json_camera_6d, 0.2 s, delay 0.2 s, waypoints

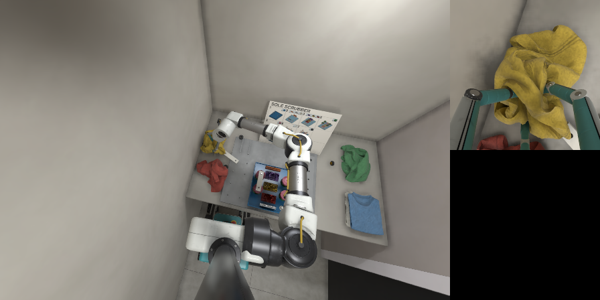R -78 -62 1191, -28 15 95, 86 48 18, 42, tips 0 -3 198, 10 9 200, -56 33 207. Base. Camera 1915, 0 -40 -92
{"arm": {"position": [-0.078, -0.062, 1.191], "rotation": [0.432, -0.861, 0.268, 0.857, 0.484, 0.175], "gripper": 0.042, "thumb": [0.000, -0.003, 0.198], "index": [0.010, 0.009, 0.200], "middle": [-0.056, 0.033, 0.207]}, "base": [0.000, 0.000, 0.000]}

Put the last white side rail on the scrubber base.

{"arm": {"position": [-0.077, -0.062, 1.191], "rotation": [0.425, -0.865, 0.266, 0.858, 0.478, 0.186], "gripper": 0.016, "thumb": [0.000, 0.003, 0.196], "index": [0.000, 0.000, 0.196], "middle": [-0.040, 0.023, 0.206]}, "base": [0.000, 0.000, 0.000]}
